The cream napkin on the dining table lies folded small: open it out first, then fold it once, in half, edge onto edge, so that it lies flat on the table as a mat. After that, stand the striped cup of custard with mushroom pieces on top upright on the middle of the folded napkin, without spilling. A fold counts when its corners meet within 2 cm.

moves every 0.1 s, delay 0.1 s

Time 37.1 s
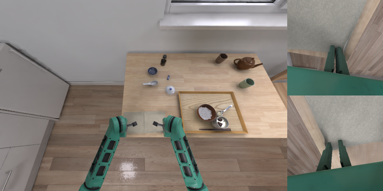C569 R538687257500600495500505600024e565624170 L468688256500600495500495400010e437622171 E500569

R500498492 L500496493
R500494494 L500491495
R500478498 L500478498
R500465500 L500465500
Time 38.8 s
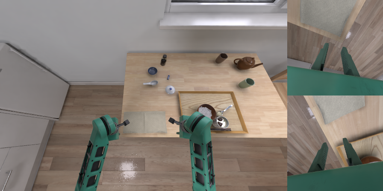C569 R558660257499600497516503599049e561618167 L459665255501600497517497402038e438616166 E500569

R552490508500511499513 L477484502501489501500
R553496508501511499500 L477485503501489500500e507500500
R554497508501510499511 L476487503501489500500e507501501
R554499508501510499500 L476488503501489501500
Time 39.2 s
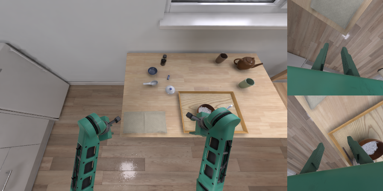C569 R578656261499600497530503595071e557617174 L450658255501600498532497405038e440615165 E500569

R556498509500510499511 L475488503500489501500
R557499509500511499500 L475489504500490501500
R558499510501511499511 L474490504500490501500
R559500509501511499500 L474492504501489501500
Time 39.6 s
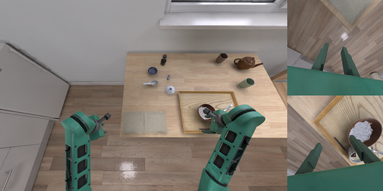C569 R599655264499600498543502590087e559617184 L440653257501600499545498411038e443615166 E500569

R560501509501510499511 L474493504501489501500
R559500509501510498500 L474495504501489500500
R555500509501509498500 L476497504500490500500
R537501506501506499500 L483498502
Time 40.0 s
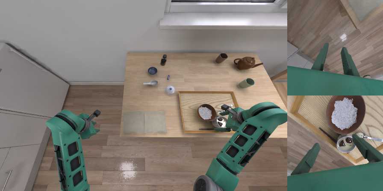C569 R622655268499600499555501583102e567617196 L430650258501600500558500419038e446614169 E500569

R519501503500503499500 L492499502500497501500
hold
hold
hold
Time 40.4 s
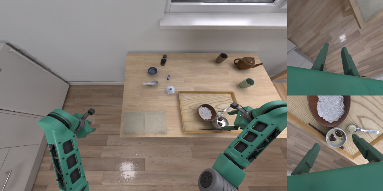C569 R632655269500600500560501580102e572617201 L425650259500600500563500422038e446615171 E500569

hold
R504510498
R507520495e499504497
R506526495e498505496
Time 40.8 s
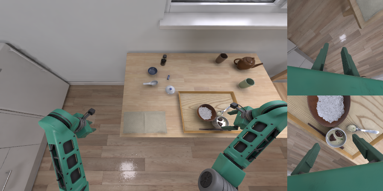C569 R632656269500600500560500580102e572617200 L426650259500600500563500422038e446615171 E500569

R503525497
R500525499
R500522500
R500521500
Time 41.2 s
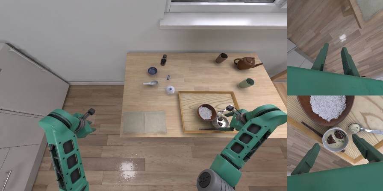C569 R634666268500600499560500580102e571620199 L426650259500600500563500422038e446614171 E500569

R501519500
R500512500
hold
hold
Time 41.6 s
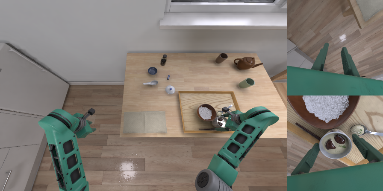C569 R634673268500600499560500580102e571621198 L426650259500600500563500422038e446614171 E500569

R500500500500500500467
hold
hold
hold
hold
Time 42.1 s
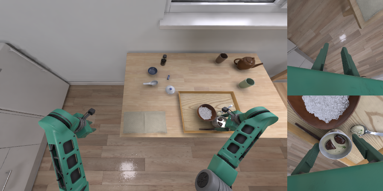C569 R634673268500600500560500580098e571621198 L426650259500600500563500422038e446614171 E500569

hold
hold
hold
hold
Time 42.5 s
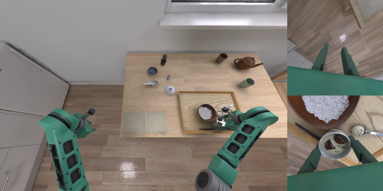C569 R634673268500600500560500580080e571621198 L426650259500600500563500422038e446615171 E500569

hold
hold
hold
R500497500
R500492500
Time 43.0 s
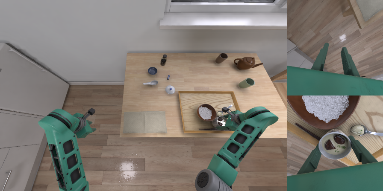C569 R634673268500600500560500580079e571621198 L426650259500600500563500422038e446614171 E500569

R500482500
R501474501
R501466501
R501465501
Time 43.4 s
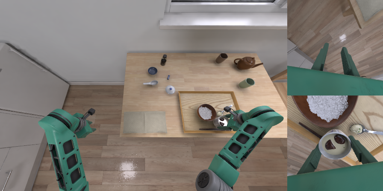C569 R634669268500600500560500580079e571620199 L426650259500600500563500422038e446614171 E500569

R501467501
R500472500
R500479500
R500486500
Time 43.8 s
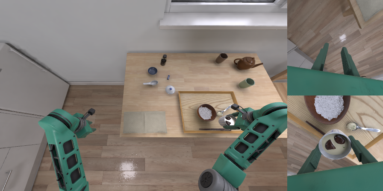C569 R634657268500600500560500580079e572617200 L426650259500600500563500422038e446614171 E500569

hold
R501497500
hold
hold
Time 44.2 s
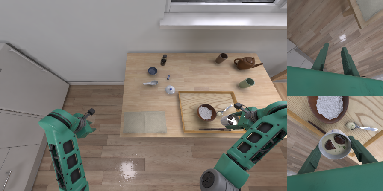C569 R634652268500600499560500580079e573615201 L426650259500600500563500422038e446614171 E500569

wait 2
R497499500
R494499500
R489499501
R484499501
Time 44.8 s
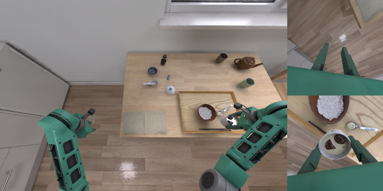C569 R633652268500600500560500580079e572615200 L426650259500600500563500422038e446614171 E500569

R477499501
R472499500
R467499501
R464499501
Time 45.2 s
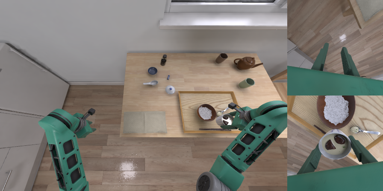C569 R626652268500600500560500580079e568616197 L426650259500600500563500422038e446614171 E500569

R459500501500500501500
R455500501
R452499501
R450499502
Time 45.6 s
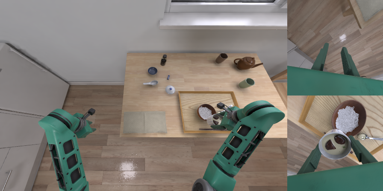C569 R609652268500600500560500580079e563618191 L426650259500600500563500422038e446614171 E500569

R448500501
R445500501e494501481
R443499501e497499483
R443499502e500500486
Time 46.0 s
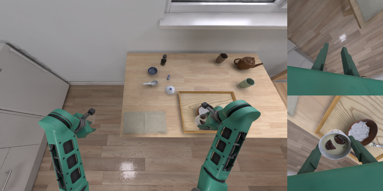C569 R589652268500600500560500580079e559619184 L426650259500600500563500422038e446614171 E500569

R442499502e502501490
R441500502
R441499501
R442500501e505500502
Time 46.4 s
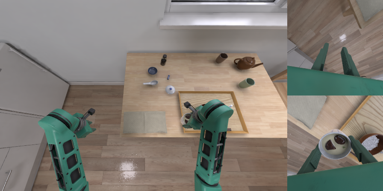C569 R566652269500600500560500580079e560619180 L426650259500600500563500422038e446614171 E500569

R442500502e504499505
R444503502
R445506502
R448508502
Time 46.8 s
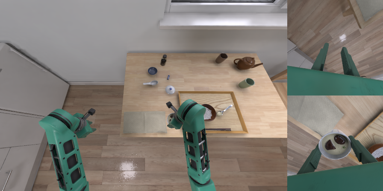C569 R546652269500600500560500580079e562620181 L426650259500600500563500422038e446615171 E500569

R450510502
R453513502
R456515501
R459516501
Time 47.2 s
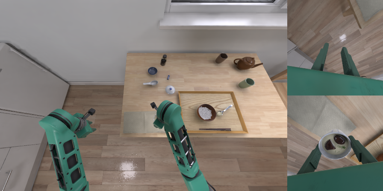C569 R524657269500600500560500580079e560623187 L426650259500600500563500422038e446615171 E500569

R465517502
R469518502
R474517502
R478517501
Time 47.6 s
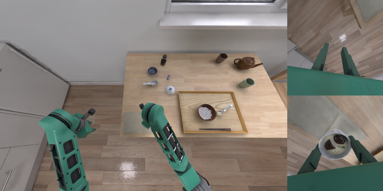C569 R511663269500600500560500580079e557625192 L426650259500600500563500422038e446615171 E500569

R485516501
R491514501
R496512501
R499510501
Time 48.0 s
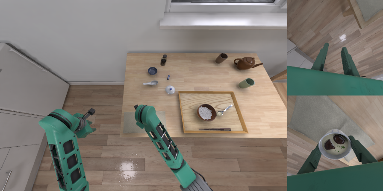C569 R503670269500600500560500580079e556627194 L426650259500600500563500422038e446615171 E500569

R500507501
R500504500
R500503500
R500502500
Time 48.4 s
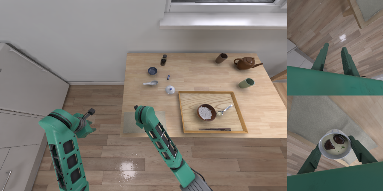C569 R503674270500600500560500580079e556628194 L426650259500600500563500422038e446615171 E500569

R500502501
R500502501
hold
hold
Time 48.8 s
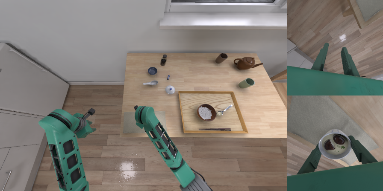C569 R502675270500600500560500580079e556628194 L426650259500600500563500422038e446615171 E500569

R500502500500500500523
hold
hold
hold
hold
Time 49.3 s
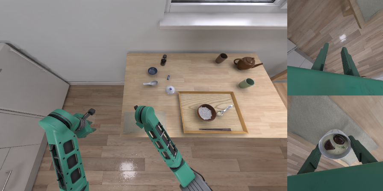C569 R502675270500600499560501580079e556628194 L426650259500600500563500422038e446615171 E500569

hold
hold
hold
R500498500
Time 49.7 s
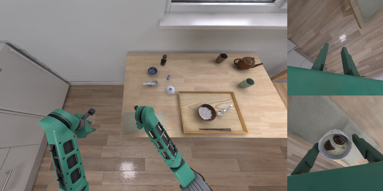C569 R502675270500600500560501580102e556628194 L426650259500600500563500422038e446615171 E500569

R500490500
R500479500
R500465500
R501456499
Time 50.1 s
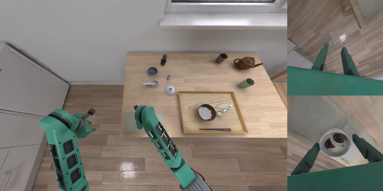C569 R502672270500600500560500580102e556627194 L426650259500600500563500422038e446615171 E500569

R505451495
R511451490
R520455480
R526461473
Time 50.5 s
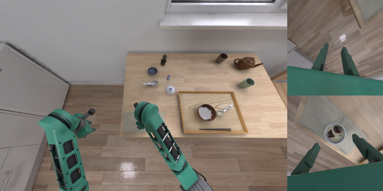C569 R504653268499600500560500580102e555623195 L426650259500600500563500422038e446615171 E500569

R527472473
R522480478
R513490488500500499500
hold
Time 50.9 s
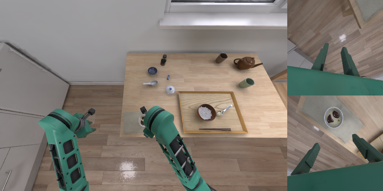C569 R514641259499600500560500580102e561614186 L426650259500600500563500422038e446615171 E500569

hold
R500500500
hold
hold
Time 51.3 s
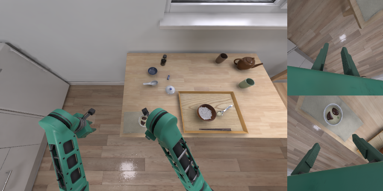C569 R515640258500600500560500580102e562613184 L426650259500600500563500422038e446615171 E500569

hold
hold
hold
hold
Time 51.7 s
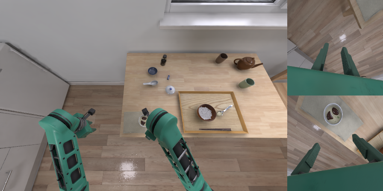C569 R515640258500600500560500580102e562613184 L426650259500600500563500422038e446615171 E500569

hold
hold
hold
hold
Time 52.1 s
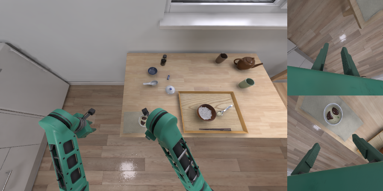C569 R515640257500600500560500580102e562613184 L426650259500600500563500422038e446615171 E500569

done
